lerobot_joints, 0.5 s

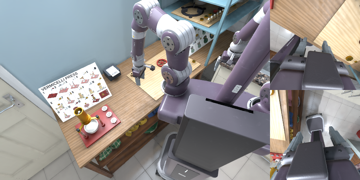R joints -24 19 26 109 0 26 24, 370 -50 264, 0 0 -100, 0 -100 0, 94. L joints 66 6 56 106 -3 13 26, 168 435 205, -1 1 -100, 100 -3 -1, 55. Torso joints 857. Base. Camera -397 117 948, 51 34 -79, 42 -90 -12
{"right_j1.pos": -24.1, "right_j2.pos": 19.4, "right_j3.pos": 26.3, "right_j4.pos": 108.6, "right_j5.pos": -0.2, "right_j6.pos": 25.7, "right_j7.pos": 24.2, "right_grip.pos": 100, "left_j1.pos": 65.8, "left_j2.pos": 5.7, "left_j3.pos": 55.6, "left_j4.pos": 105.5, "left_j5.pos": -3.5, "left_j6.pos": 13.1, "left_j7.pos": 26.1, "left_grip.pos": 58, "t1.pos": 857.5, "forward.pos": 0.0, "left.pos": 0.0, "turn_left.pos": 0.0}

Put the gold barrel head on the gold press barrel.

{"right_j1.pos": -24.1, "right_j2.pos": 19.5, "right_j3.pos": 26.3, "right_j4.pos": 108.5, "right_j5.pos": -0.1, "right_j6.pos": 25.8, "right_j7.pos": 24.1, "right_grip.pos": 100, "left_j1.pos": 40.4, "left_j2.pos": 12.7, "left_j3.pos": 56.7, "left_j4.pos": 100.1, "left_j5.pos": -2.0, "left_j6.pos": 10.3, "left_j7.pos": 45.2, "left_grip.pos": 65, "t1.pos": 857.5, "forward.pos": 0.2, "left.pos": -0.1, "turn_left.pos": 0.0}
